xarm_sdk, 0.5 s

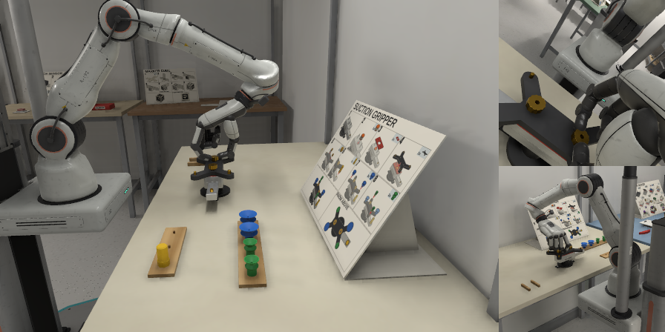R 480 48 934, -12 -2 -99, -99 -10 12, 3, tips 22 47 154, 34 82 157, 9 62 96, -14 58 86, -30 57 78. Base. Camera 559 -977 1253, 3 95 -31, 100 -4 -2
arm.set_servo_cartesian([480.3, 47.7, 934.2, 173.2, -0.2, -84.4])
arm.set_gripper_position(20)
arm.move_thumb(22.4, 47.1, 153.8)
arm.move_index(34.5, 81.6, 157.0)
arm.move_middle(8.8, 61.8, 96.4)
arm.move_ring(-13.7, 57.5, 85.7)
arm.move_little(-29.5, 57.2, 77.7)
base.move(0.0, 0.0, 0.0)

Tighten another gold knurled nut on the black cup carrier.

arm.set_servo_cartesian([482.1, 46.9, 935.5, 173.5, 0.0, -100.2])
arm.set_gripper_position(0)
arm.move_thumb(29.0, 65.5, 145.9)
arm.move_index(29.7, 63.4, 146.0)
arm.move_middle(8.9, 62.4, 89.7)
arm.move_ring(-14.7, 58.8, 80.5)
arm.move_little(-30.3, 59.2, 72.7)
base.move(-0.1, -0.1, 0.0)
